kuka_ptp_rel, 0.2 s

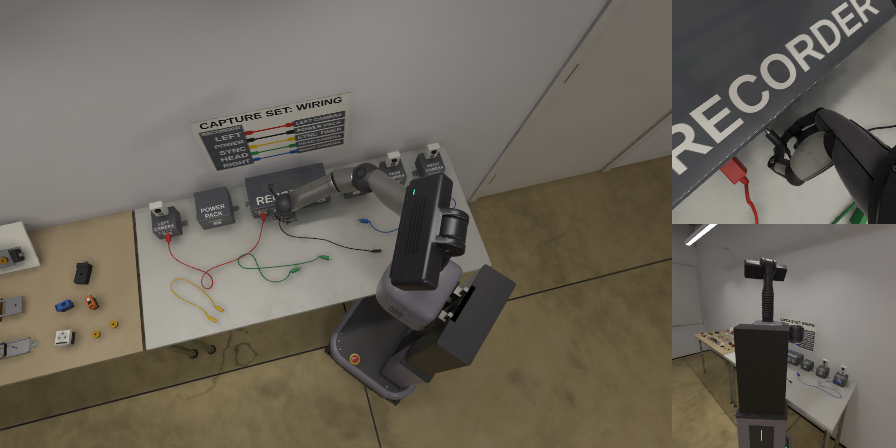R joints 75 17 68 61 81 58 0, 582 -40 32, 48 43 -76, -42 -65 -63, 0, tips 16 30 89, 15 48 91, 5 38 53, -8 36 47. Torso joints 826. Base. Camera 64 347 1514, 21 -31 -93, -81 -59 1

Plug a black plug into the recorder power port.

PTP_REL {A1 -0.16, A2 -0.16, A3 0.19, A4 -1.11, A5 0.42, A6 -0.05, A7 -1.07}
